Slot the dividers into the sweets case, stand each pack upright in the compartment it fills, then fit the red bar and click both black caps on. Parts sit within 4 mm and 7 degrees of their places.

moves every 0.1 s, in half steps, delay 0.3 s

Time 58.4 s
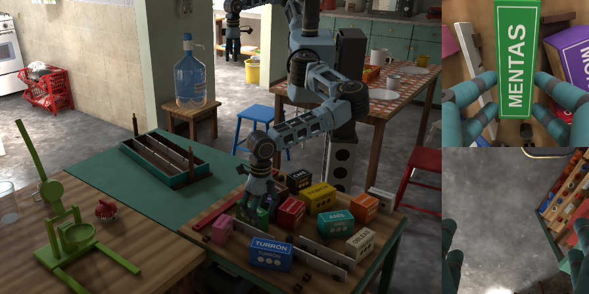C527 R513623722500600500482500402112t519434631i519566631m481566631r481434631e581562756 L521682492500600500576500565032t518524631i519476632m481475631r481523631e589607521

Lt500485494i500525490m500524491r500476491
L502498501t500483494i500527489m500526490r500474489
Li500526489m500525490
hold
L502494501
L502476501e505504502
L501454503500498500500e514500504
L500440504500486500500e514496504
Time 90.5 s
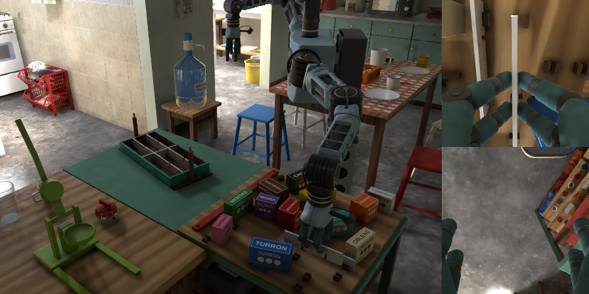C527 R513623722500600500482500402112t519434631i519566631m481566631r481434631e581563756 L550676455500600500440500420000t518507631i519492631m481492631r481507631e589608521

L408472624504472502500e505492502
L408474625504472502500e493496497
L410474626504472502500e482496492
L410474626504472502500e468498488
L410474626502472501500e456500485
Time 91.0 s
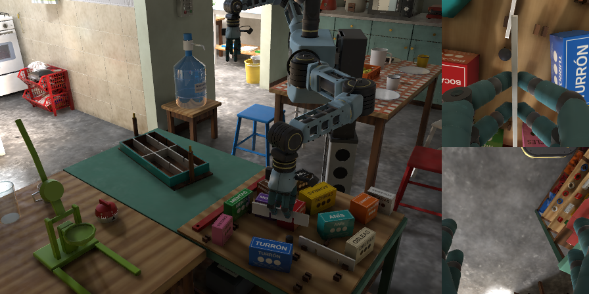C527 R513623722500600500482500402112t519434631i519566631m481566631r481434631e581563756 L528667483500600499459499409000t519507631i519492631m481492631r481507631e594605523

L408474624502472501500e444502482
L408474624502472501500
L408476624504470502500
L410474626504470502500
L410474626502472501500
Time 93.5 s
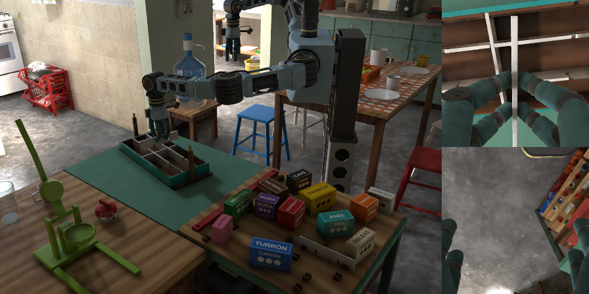C527 R512623723500600500482500402112t519434631i519566631m481566631r481434631e582563756 L436672605501600500553499415000t519507631i519492631m481493631r481507631e502611568

hold
hold
hold
hold
L503500497
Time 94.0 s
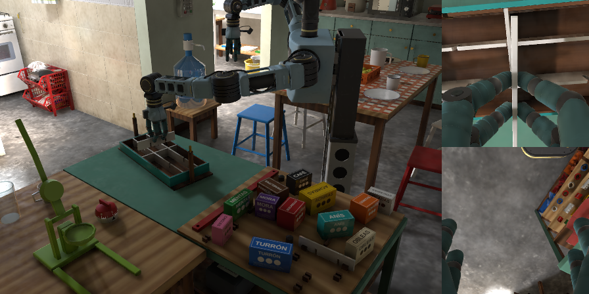C527 R513623723500600500482500402112t519434631i519566631m481566631r481434631e582563756 L434673607500600500554500416000t519507631i519492631m481493631r481507631e501611570

L504500495
hold
hold
hold
Lt499481490m501532478r501470480 B501499500
B505492503
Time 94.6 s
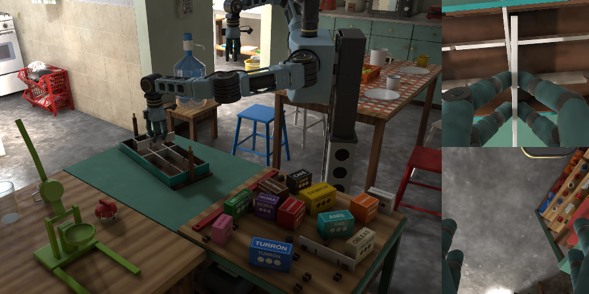C527 R513623723500600500482500402112t519434631i519566631m481566631r481434631e582563756 L434673606500600500554500416000t519507631i519492631m481493631r481507631e501611570

B512480509
B520468515
B526458518
B529454519
B528455519
B524461517
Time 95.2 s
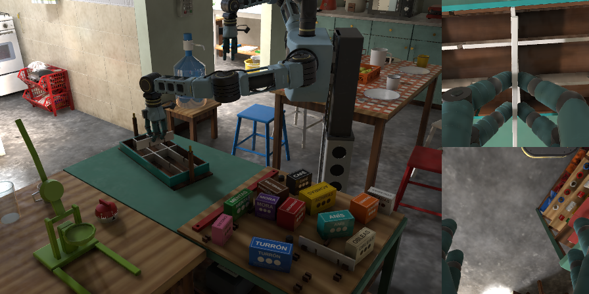C527 R506623730500600500485500401112t519434631i519566631m481566631r481434631e572563769 L431673611500600500557501418000t518507631i519492631m481493631r481507631e499612580

B517472513
B509486507
Lt500481490m501532478r501470480
Lm501532478r501470480
L503498497i501530479m501532477r501470479
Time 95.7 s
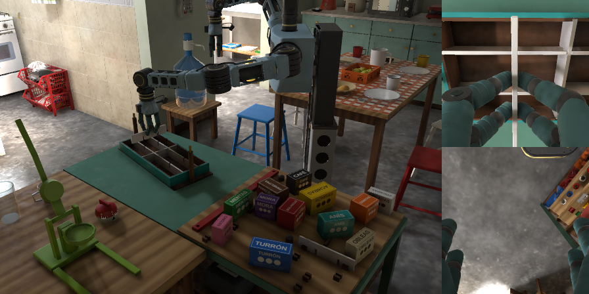C527 R491624748500600499491499400112t519434631i519566631m481566631r481434631e557562787 L423673625500600499562500421000t518507631i519492631m481493631r481507631e495611593

hold
hold
hold
hold
hold
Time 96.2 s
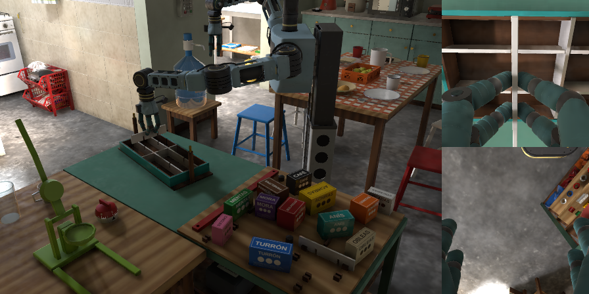C527 R492623747500600500491500400112t519434631i519566631m481566631r481434631e557563787 L424673624500600500562500421000t518507631i519492630m481493631r481507631e494611594

L507512499497502503500
L509526500493504506500
L508534501493504506500
L505532498
L503524499499502502500
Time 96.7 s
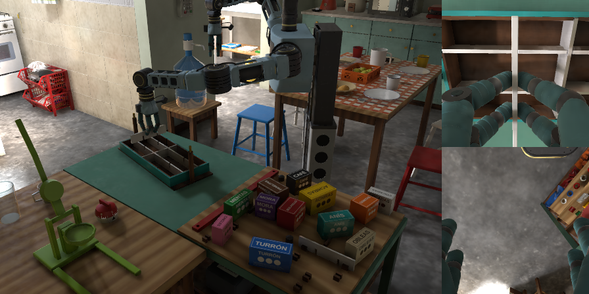C527 R492623747500600500491500400112t519434631i519566631m481566631r481434631e557563787 L424674624499600499561500421000t518507631i519492630m481493631r481507631e495612593

L503514499
L502506501499498502500
L501502503
L501502503500496500500
L501502503500494500500
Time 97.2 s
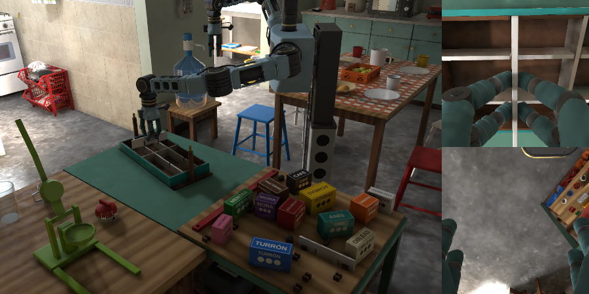C527 R492623747500600500491500400112t519434631i519566631m481566631r481434631e557563787 L424680624497600496560499420000t518507631i519492630m481493631r481507631e495614593

L499502502502494501500
L499502502
L502502501499500502500
L506504501498506504500
L506506501499506502500
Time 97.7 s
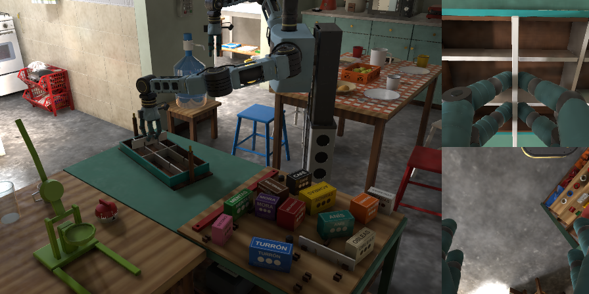C527 R491623747500600500491500400112t519434631i519566631m481566631r481434631e557563787 L424681624497600497563499422000t518507631i519493630m481493631r481507631e495614594

L505506498500504500500
L503504497501500498500
L504500495501498498500
L504498495501496498500
L505498493502494496500
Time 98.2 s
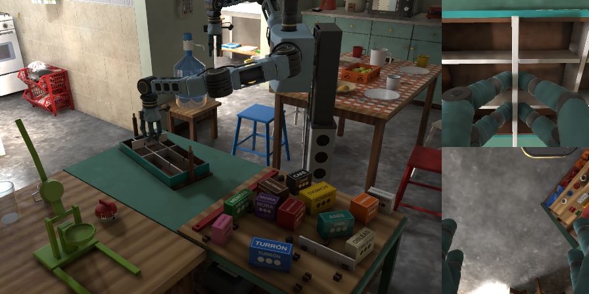C527 R491623747500600500491500400112t519434631i519566631m481566631r481434631e557563787 L424682625496600496560499420000t518507631i519492630m481493631r481507631e495615593

L504498495503494499500
L504498495503494499500
L503498497500500500500
L500500500501506498500
L499500502500510500500
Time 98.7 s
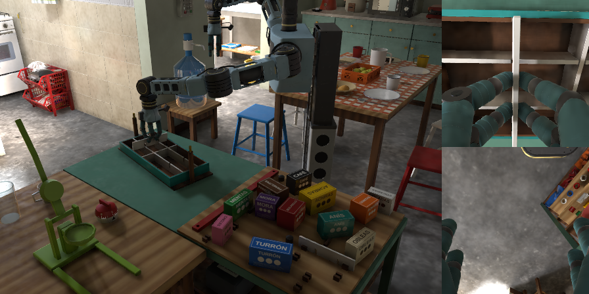C527 R491623747500600500491500400112t519434631i519566631m481566631r481434631e557563787 L425682624497600497563500422000t518507631i519493630m481492631r481507630e495615593

L498502504501508498500
L500502500501502498500
L501504498501498498500
hold
L503502499
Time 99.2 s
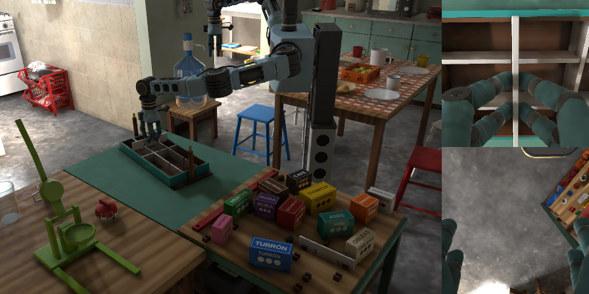C527 R492623747500600500491500400112t519434631i519566631m481566631r481434631e557563787 L424682624498600498560499420000t518507631i519493630m481493630r481508631e495615595

hold
hold
hold
hold
L503506499499500497500
L503512499497500497500
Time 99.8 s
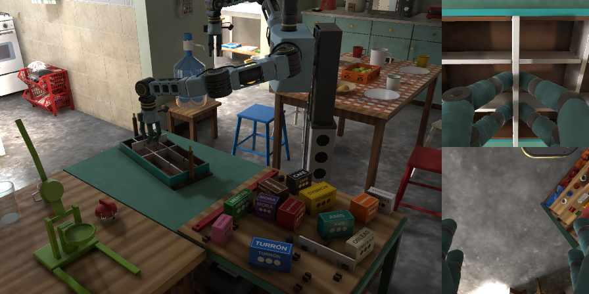C527 R492623747500600500491500400112t519434631i519566631m481566631r481434631e557563787 L424683624499600498561499420000t518507631i519493630m481493630r481508631e494616595

L503518499495498496500
L503520497
L503522497
L503522497i501529480m501531478r501469479
L503520497
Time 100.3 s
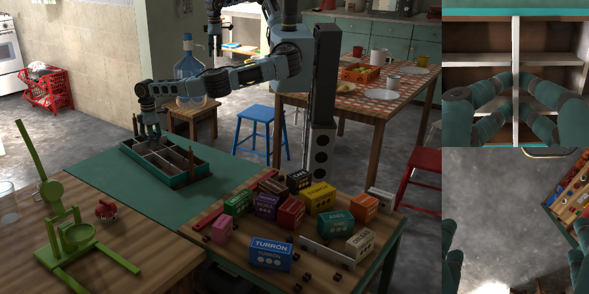C527 R491623747500600500491500400112t519434631i519566631m481566631r481434631e557563787 L424686624501600496561496421000t518507631i519493630m481493630r481508631e494617598

L503518497
L503512497
hold
hold
hold
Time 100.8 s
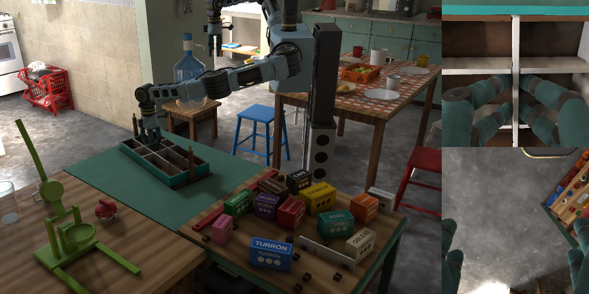C527 R492623747500600500491500400112t519434631i519566631m481566631r481434631e557563787 L424690624501600496561496421000t518507631i519493630m481493630r481507631e494619599

Lt500490496i500516492m500517491r500483492
L503502497t500499500i500499500m500499500r500499500
Lt500502500i500498500m500498500r500502500
L503498497t500504500i500496500m500496500r500504500
L503482497t500510500i500492500m500492500r500509500
L504458495500502500500i500491500m500492500
L512436488500504500500i500494500m500494500
L523424477500508500500t500502500i500498500m500498500
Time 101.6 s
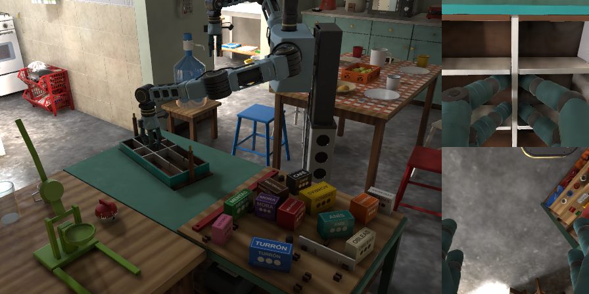C527 R491623747500600500491500400112t519434631i519566631m481566631r481434631e557563787 L424690624501600496561496421006t518510631i519489631m481489631r481510631e494618599

L542430453500516500500
L561440426501524498500
L579448404501530498500
L590450391501536498500
L597450383501538498500
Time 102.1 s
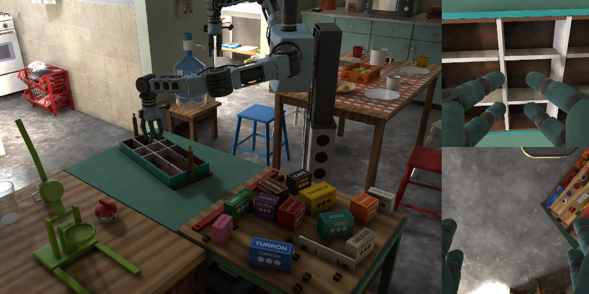C527 R492623747500600500491500400112t519434631i519566631m481566631r481434631e557563787 L429677619500600496556496417020t518518631i519482631m481482631r481517631e498612585

L598450381502538496500
L597450383502538496500
L597450383502538496500
L597450383501540498500
L600454382501540498500
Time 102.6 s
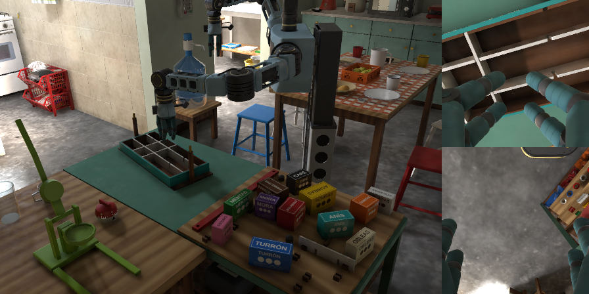C527 R492623747500600500491500400112t519434631i519566631m481566631r481434631e557563787 L448666595499600496532497405020t518518631i519482631m481483631r481518631e520607560

L600464382501540498500
L601480380500540496500
L601500379500540496500
L600518378499540497500e612498488
L601528380501540498500e606502498
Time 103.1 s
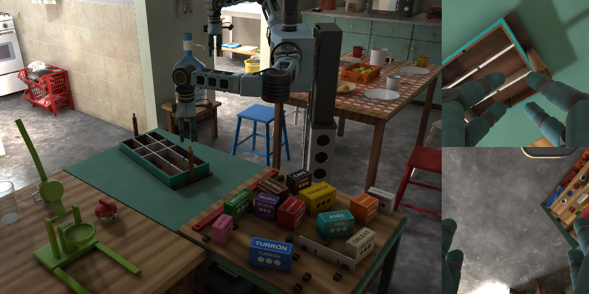C527 R492623747500600500491500400112t519434631i519566631m481566631r481434631e557563787 L472656567498600498499498400020t518518631i519482631m481483631r481518631e547604549

L598532381501538498500
L600534382501538498500
L600536382499538497500
L600536382498540499500e564500513
L598534381498540499500e549502513
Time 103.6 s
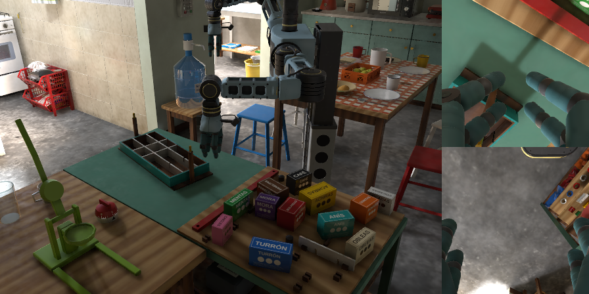C527 R492623747500600500491500400112t519434631i519566631m481566631r481434631e557563787 L491661543498600499472499404020t518518631i519482631m481483631r481518631e570604548

L596534385498540499500e539504511
L595534389498538499500e527504508
L586530398498534499500e517506505
L575524413498528499500
L558518434498522499500
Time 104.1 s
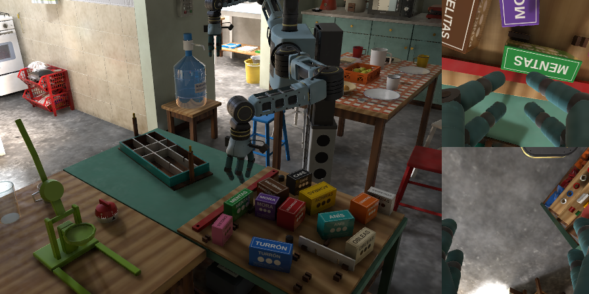C527 R492623747500600500491500400112t519434631i519566631m481566631r481434631e557562787 L515670514499600501442500419020t518518631i519482631m481483631r481518631e581604551

L541512452496516498500
L523506473
L509502489498504499500
hold
hold
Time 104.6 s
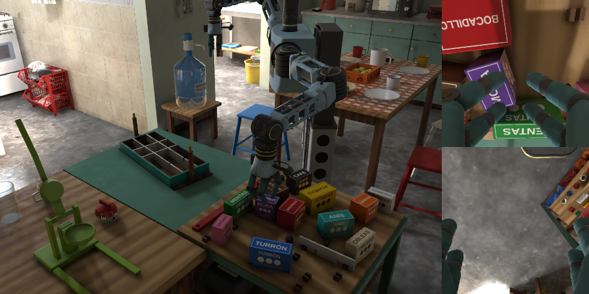C527 R492623747500600500491500400112t519434631i519566631m481566631r481434631e557563787 L527674500500600501430500429020t518518631i519482631m481483631r481518631e582605551

hold
hold
hold
L503498503
L502496505
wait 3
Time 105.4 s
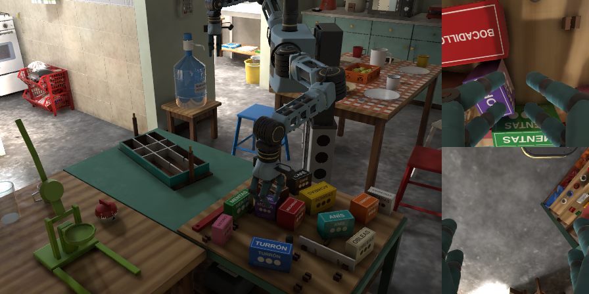C527 R492623747500600500491500400112t519434631i519566631m481566631r481434631e557563786 L527675499500600500429500429020t518518631i519482631m481483631r481518631e582605551

B500501500
B495507502
B488517505
B479530509
B472540512
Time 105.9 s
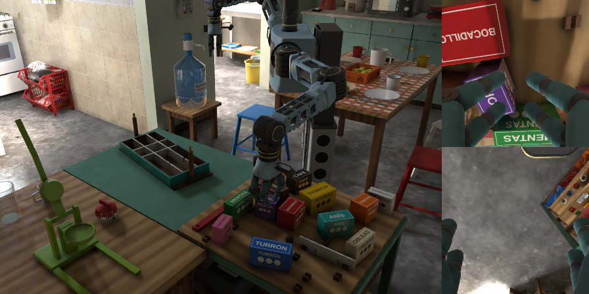C527 R491623746500600500491500400112t519434631i519566631m481566631r481434631e557563785 L528674499500600500429500429020t518518631i519482631m481483631r481518631e583605550

B468546514
B466548515
B467547514
B470542512
B476534510
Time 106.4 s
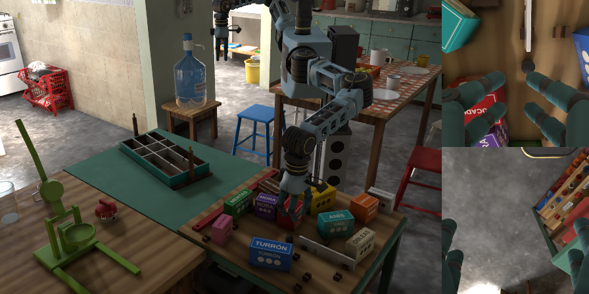C527 R502623719500600500496500400112t519434631i519566631m481566631r481434631e565563762 L549675474500600500433500426020t518518631i519482631m481483631r481518631e601605529

B484523507
B493510503
hold
hold
hold
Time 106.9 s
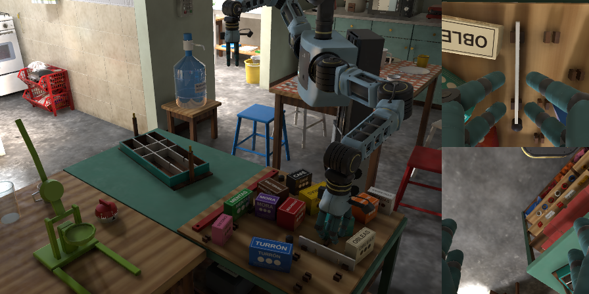C527 R511622700500600500499500400112t519434631i519566631m481566631r481434631e572563746 L566675457499600501435500424020t518518631i519482631m481483631r481518631e616605513

hold
hold
hold
hold
hold
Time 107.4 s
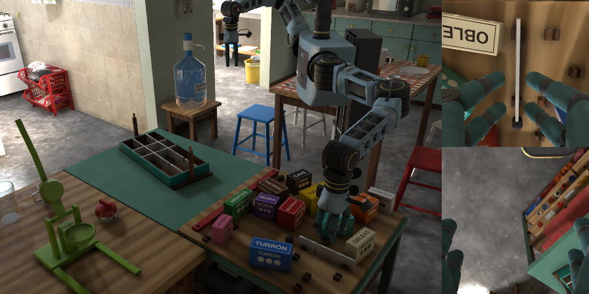C527 R510623701500600500499500400112t519434631i519566631m481566631r481434631e572563746 L564674457500600500435500424020t518518631i519482631m481483631r481518631e615605513

hold
hold
hold
L500518500t500497499i500502500m500503499r500497499
L497538501t500494498i500507498m500508497r500492497
